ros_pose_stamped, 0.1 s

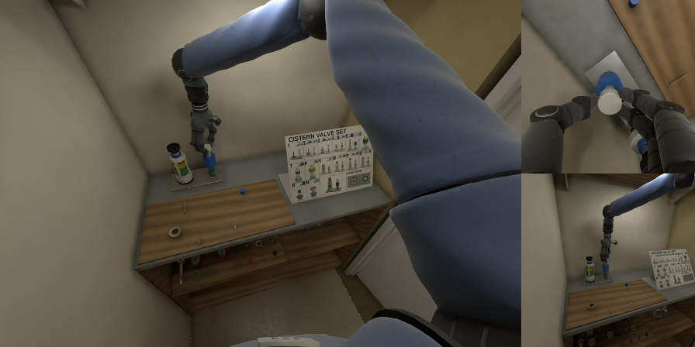R 893 80 1009, 3 5 -100, -82 57 0, 27, tips 0 -25 177, 15 25 179, -15 24 179. Camera 139 -19 1542, 70 -14 -70, -19 -98 0
pose: {position: {x: 0.8926, y: 0.0802, z: 1.0089}, orientation: {x: -0.463, y: 0.886, z: 0.016, w: 0.027}}
gripper: {position: 0.0272}
thumb: {thumb_x: 0.0000, thumb_y: -0.0252, thumb_z: 0.1773}
index: {index_x: 0.0152, index_y: 0.0250, index_z: 0.1790}
middle: {middle_x: -0.0152, middle_y: 0.0239, middle_z: 0.1787}

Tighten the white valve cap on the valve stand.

pose: {position: {x: 0.8931, y: 0.0799, z: 1.0088}, orientation: {x: -0.463, y: 0.886, z: 0.015, w: 0.027}}
gripper: {position: 0.0125}
thumb: {thumb_x: 0.0000, thumb_y: -0.0182, thumb_z: 0.1733}
index: {index_x: 0.0152, index_y: 0.0190, index_z: 0.1760}
middle: {middle_x: -0.0152, middle_y: 0.0189, middle_z: 0.1758}
